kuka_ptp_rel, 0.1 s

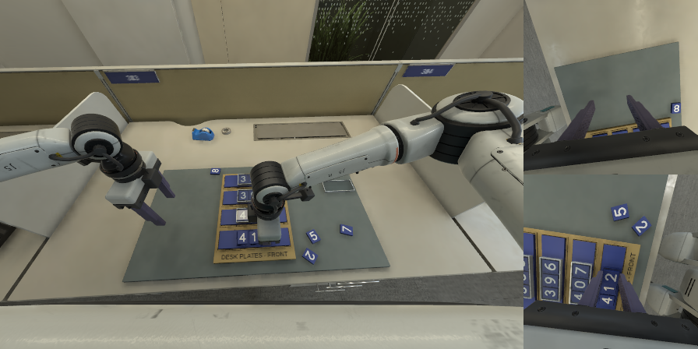R joints 87 14 -109 112 -100 73 7, 323 -13 61, 0 0 -100, -100 -5 0, 37. L joints 80 66 -90 121 -98 84 -34, 377 279 119, 0 0 -100, 100 0 0, 75. Torso joints 360. Base. Head 0 52. Camera 145 0 572, 61 0 -79, 0 -100 0

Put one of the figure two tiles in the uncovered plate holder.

R: PTP_REL {A1 -0.38, A2 -0.15, A3 -0.30, A4 -0.33, A5 -0.41, A6 -0.25, A7 -0.02}
R: GRIP(33.4)
